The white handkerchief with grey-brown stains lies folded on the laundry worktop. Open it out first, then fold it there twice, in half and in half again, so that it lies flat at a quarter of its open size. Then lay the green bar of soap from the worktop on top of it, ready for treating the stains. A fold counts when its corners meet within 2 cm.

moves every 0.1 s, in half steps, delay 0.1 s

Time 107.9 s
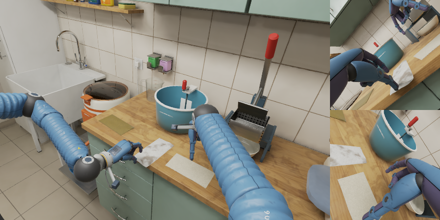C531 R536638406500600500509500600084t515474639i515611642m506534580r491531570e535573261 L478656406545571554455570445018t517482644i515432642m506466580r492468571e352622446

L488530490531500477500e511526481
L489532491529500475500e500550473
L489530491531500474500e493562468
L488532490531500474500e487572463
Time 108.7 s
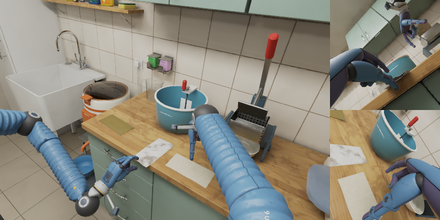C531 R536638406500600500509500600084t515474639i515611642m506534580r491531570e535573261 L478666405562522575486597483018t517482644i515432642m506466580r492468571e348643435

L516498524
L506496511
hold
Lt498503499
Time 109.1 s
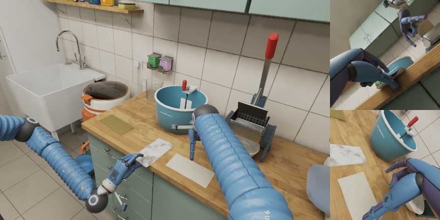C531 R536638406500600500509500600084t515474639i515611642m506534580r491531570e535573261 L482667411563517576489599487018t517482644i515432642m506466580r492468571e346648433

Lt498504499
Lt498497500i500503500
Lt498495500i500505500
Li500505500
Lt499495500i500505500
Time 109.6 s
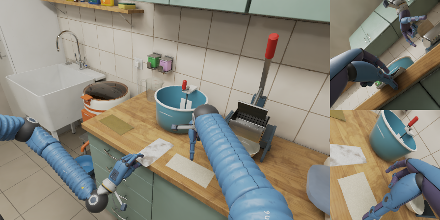C531 R536638406500600500509500600084t515474639i515611642m506534580r491531570e535573261 L482667410563517576489598487014t516480644i515436642m506466580r492468571e346648433

Lt499495500i500505500
Lt499495500i500505500
Lt499495500i500505500
Lt499495500i500505500
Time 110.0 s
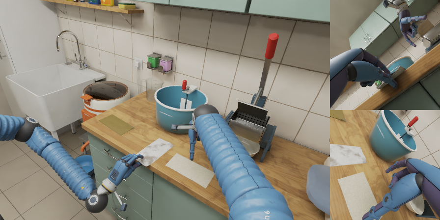C531 R536638406500600500509500600084t515474639i515611642m506534580r491531570e535573261 L482667410563517576489598487008t516477645i515441642m506465580r492468571e346648433

Li500505500
Lt499495500i500505500
Li500506500
Li500506500
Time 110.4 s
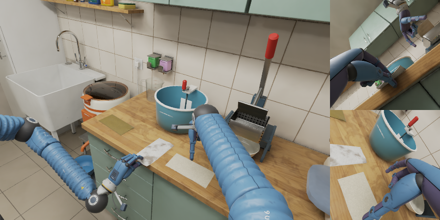C531 R536638406500600500509500600084t515474639i515611642m506534580r491531570e535573261 L482667410563517576489598487004t516475644i515447643m506465580r492468571e346648433

Lt499495500i500506500
Li500506500
Li500506499
Li500507499
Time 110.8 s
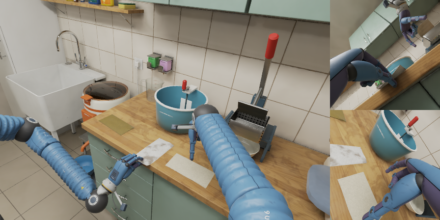C531 R536638406500600500509500600084t515474639i515611642m506534580r491531570e535573261 L482667410563517576489598487000t516474644i515453644m506465580r492468571e346648433

Li500504499
hold
Lt499493500i502511495m500501500r500500499
Lt500478499i505524488m500501497r500500496
Lt501464495i507535478m500500496
Lt502460494i509537476m501500496r500500496
Lt502462493i509538475m501500496r500499496
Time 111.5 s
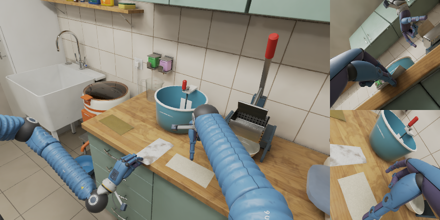C531 R536638406500600500509500600084t515474639i515611642m506534580r491531570e535573261 L482667410563517576489599487000t516471645i515454644m506465578r492468567e346647433

L499504502m500500496
Lr500499497
Lt502464493r500499497
Lm501500496r500499497
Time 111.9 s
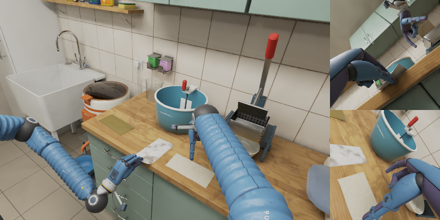C531 R536638406500600500509500600084t515474639i515611642m506534580r491531570e535573261 L482667410563517576489599487000t516468645i515454644m506463576r491467563e346647433

Lr500499497
Lr500499497
Lr499499498
L496502502r499498499
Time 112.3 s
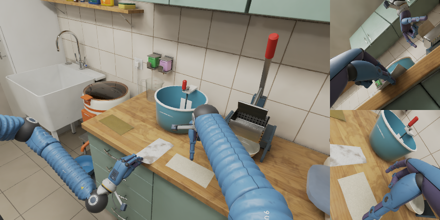C531 R536638406500600500509500600084t515474639i515611642m506534580r491531570e535573261 L482667410563517576489599487000t516468645i515454644m506463576r491466559e346648433

hold
hold
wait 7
L499490504492502506500
L502476507484502512500
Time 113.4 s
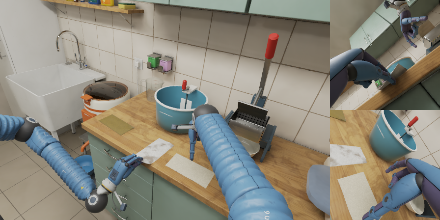C531 R536638406500600500509500600084t515474639i515611642m506534580r491531570e535573261 L482667410563517576489598487000t516468645i515454644m506463576r490464558e346648433

L507464514477502517500
L511454520476500519500e499474520
L513454522477500520500m500500496e504472520
L512460516479502519500e505476515
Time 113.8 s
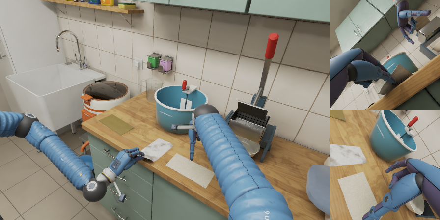C531 R536638406500600500509500600084t515474639i515611642m506534580r491531570e535573261 L484660413560537571476593471000t516468645i515455644m506463576r490464558e344644436

L505476507485500511500
L499488502495500503500
hold
L497496500m500500496
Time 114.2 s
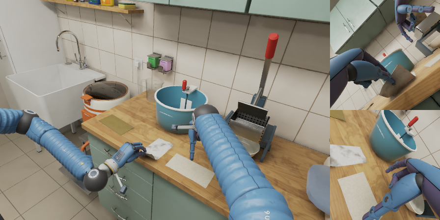C531 R536638406500600500509500600084t515474639i515611642m506534580r491531570e535573261 L485658414557547567470588464000t516468645i515455644m506463575r490464558e344641438

L499494502500500500500
L505488507495500506500
L511482515488500511500
L517474523481500515500m501500496
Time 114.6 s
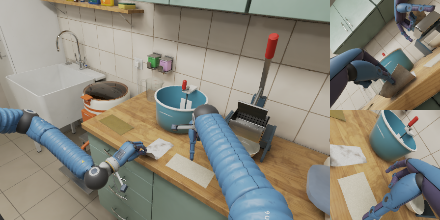C531 R536638406500600500509500600084t515474639i515611642m506534580r491531570e535573261 L487657415556550566467586462000t516468645i515455644m506463574r490464558e344641439

L520470528476500519500e516472512
L523470531474500520500e521466513
L525472532474500520500e523470510
L526478534473500522500e523474507
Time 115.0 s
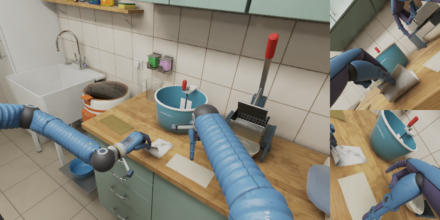C531 R536638406500600500509500600084t515474639i515611642m506534580r491531570e535573261 L491652421548568556456573448000t516468645i515455644m506463574r490464558e347635441

L528484535475500523500e526474504
L528486535476502522500e529472504
L527490536474500520500e528474501
L527498539474500520500e531476498
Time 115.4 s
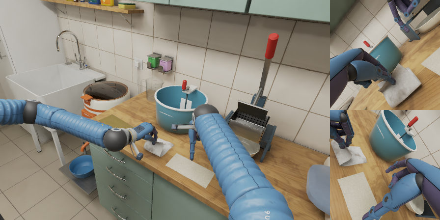C531 R536638406500600500509500600084t515474639i515611642m506534580r491531570e535573261 L497651428535584541445554436000t516468645i515454644m506462574r490464558e352629443

L531504538474500520500e534476495
L531510538474500520500
L530510539474500520500t502464493
L528518538474500520500
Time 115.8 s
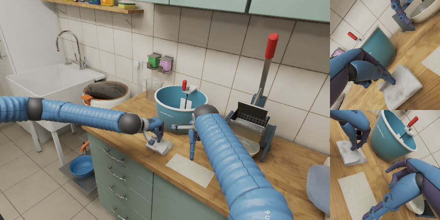C531 R536638406500600500509500600084t515474639i515611642m506534580r491531570e535573261 L504654436521595524439532428000t516467645i515454644m506462574r490464558e358624442

L528524538476500519500
L523524531481500515500
L516518522487502512500e533488486
L506508511
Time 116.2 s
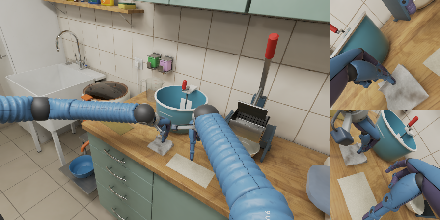C531 R536638406500600500509500600084t515474639i515611642m506534580r491531570e535573261 L509660442507599508436511424000t516467645i515454644m506462574r490464558e366622439

L500498503497500500500
hold
hold
hold
L499496502t502465493m500500497
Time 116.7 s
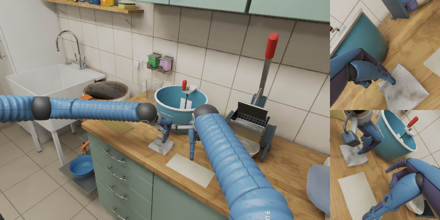C531 R536638406500600500509500600084t515474639i515611642m506534580r491531570e535573261 L510661443506600506435509424000t516467645i515454644m506462574r490464558e367620439

L499498502t501476497i506526484m500501499r501502502
L499498502t499498500i501500495m500501501r501504508
L500498503t499512500i500482499m500503506r500502507
L499496504t498515500i500483498r500503508
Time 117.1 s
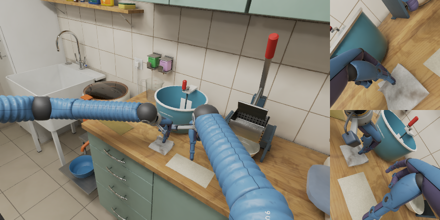C531 R536638406500600500509500600084t515474639i515611642m506534580r491531570e535573261 L510661443506600506435509424000t516467645i514452644m506463574r491466561e368621439

L500496503t498514499i500484500m500502504r500501506
Lt498505500i500496500
L499496502
hold
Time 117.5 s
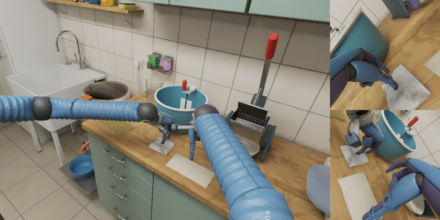C531 R536638406500600500509500600084t515474639i515611642m506534580r491531570e535573261 L511661444506600506435509424015t516481644i515435642m506466579r491468570e368620438

L497496500i500501500
hold
hold
L498472499
L493448499t499501499m500499502
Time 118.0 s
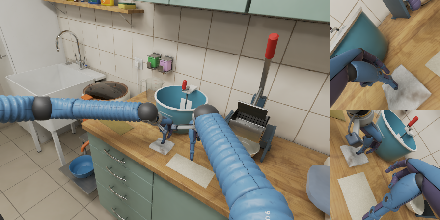C531 R536638406500600500509500600084t515474639i515611642m506534580r491531570e535573261 L511661444506600506435509424014t516480645i515436642m506466579r491468571e368620438

L471438506500504500500e487474521
L446446514500510503500
L422458522499514504500
L410472525496516505500
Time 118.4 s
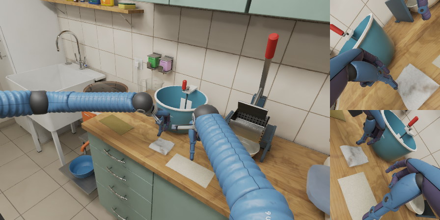C531 R536638406500600500509500600084t515474639i515611642m506534580r491531570e535573261 L503649446505600506432508427014t516480644i515436642m506466579r491468571e363616443

L403478527496518505500m500500502e416498539
L404478525496518505500e412492537
L404478525496518505500e413492533
L405480524496518505500e414492529
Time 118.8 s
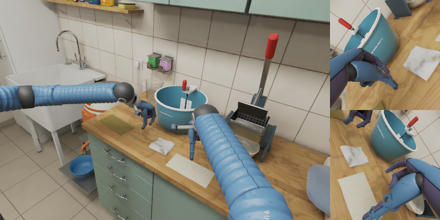C531 R536638406500600500509500600084t515474639i515611642m506534580r491531570e535573261 L483645451503600504423505437014t516480644i515436642m506466580r491468571e344615452

L404480525496518505500e412492525
L408478526496518505500e416490520
L424482521497514503500e432490515
L444486515496510502500
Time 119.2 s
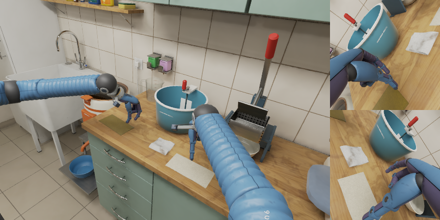C531 R536638406500600500509500600084t515474639i515611642m506534580r491531570e535573260 L464641457501600502415502447014t516480644i515436642m506466580r491468571e324613458

L469492508
L489494501499502502500t499502499
R498496499
hold
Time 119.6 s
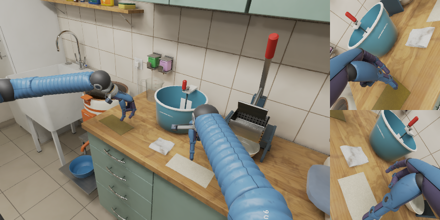C531 R536638406500600500509500600084t515474639i515611642m506534580r491531570e535573260 L459640458500600501413500450013t516479644i515436642m506466580r491468571e317612460

hold
Ri501500500m500500505r500500501 L496496502
Ri504500500m499503524r500500516
R497496500i507500500m498534552r498514546
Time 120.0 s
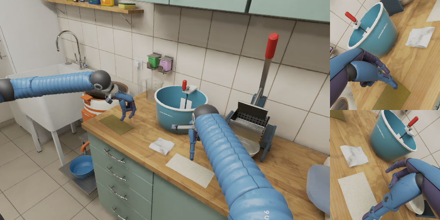C531 R536638406500600500509500600084t515473639i515611643m506534584r491531572e535573260 L459640458500600500413500450013t516479644i515436642m506466580r491468571e317612460

Ri507500500m499559552r497551562
Rm501567532r497577545
Rm501535508r501554518
Rm501520500r502522501
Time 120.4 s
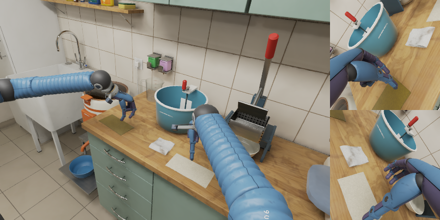C531 R536638406500600500509500600116t515473639i523611643m505599643r488594639e535573261 L459640458500600500413500450013t516479644i515436642m506466580r491468571e317612460

Rr501511499
R498496499t500502501i500498500m500497500r500501499
R509498492500492500500t500505502i500495500m500489500r500495499
R524500484500482500500t500508502i500492500m500489500r500489499
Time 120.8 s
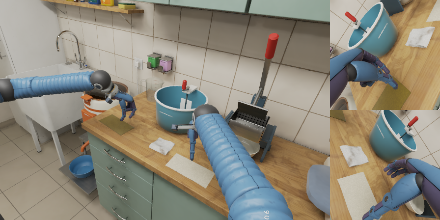C531 R536638406500600500508500600116t515475639i523610643m506605642r490605638e535573260 L459640458500600500413500450013t516479644i515436642m506466580r491468571e317612460

R537502476500472500500t500510502i500490500m500495500r500495500 Lm500500502
R546502471500468500500t500509502i500490500m500495500r500496500
R550502470501466498500t500504500i500491500m500496500r500496500
R550504470500464500500t500502499i500496500
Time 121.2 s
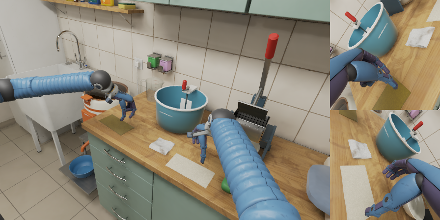C531 R545639401500600500487500599095t515486642i523597643m506595642r490597637e535575258 L459640458500600500413500450013t516479644i515436642m506466580r491468571e317612460

R547504470500464500500i500497500
R548502473500464500500t500501502m500499500e499510510
R549502471498466499500t500502502i500500499
R549502471498466499500t500507503i500498500m500498500
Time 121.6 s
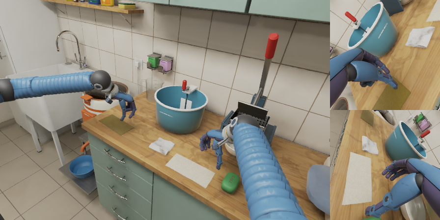C531 R557641395500600501461499592091t515487643i523593643m506593642r490594637e535578257 L459641458500600500413500450013t516479644i515436642m506466580r491468571e317612460

R550504470498464499500t500500501i499500500m500500499
R550504470500464500500t500500498i499500500m500501500
R549502471500466500500t500499497i500501500m500501500
R547504470498466499500e500510540
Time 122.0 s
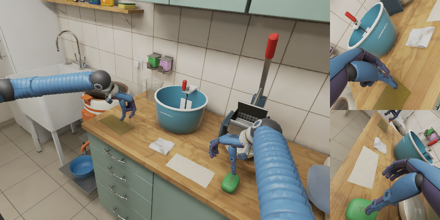C531 R568643388500600501439499579090t515488643i522593642m506593642r490594637e535580260 L459640458500600500413500450013t516479644i515436642m506466580r491468571e317612460

R546508471498466499500e500506545
R542514476498468499500e498508546
R524526484498480499500
R509532492
